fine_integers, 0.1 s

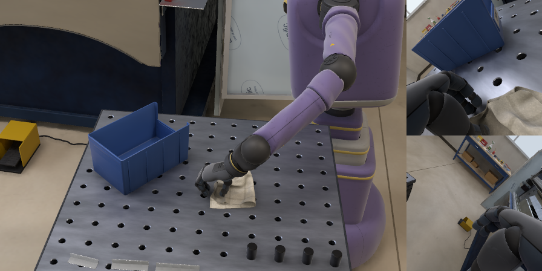R 412 37 1144, 0 0 -100, 100 0 0, 83, tips 17 -11 104, 26 92 107, 7 92 107. L 361 741 817, 1 -2 -100, -100 6 -1, 27, tips 17 -19 106, 26 -61 106, 7 -61 106. Camera 217 1809 1815, 13 -79 -60, -98 -18 2
41194,3693,114353,22187,22194,25,8260,1667,-1075,10425,2632,9175,10657,718,9176,10657,36061,74062,81662,21496,-22857,333,2652,1673,-1917,10554,2632,-6128,10639,718,-6128,10639

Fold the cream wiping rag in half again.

41193,3685,114354,22186,22192,28,8260,1667,-1073,10425,2632,9174,10657,718,9174,10657,36144,74334,81641,21496,-22853,344,1988,1673,-2417,10554,2632,-5628,10639,718,-5628,10639
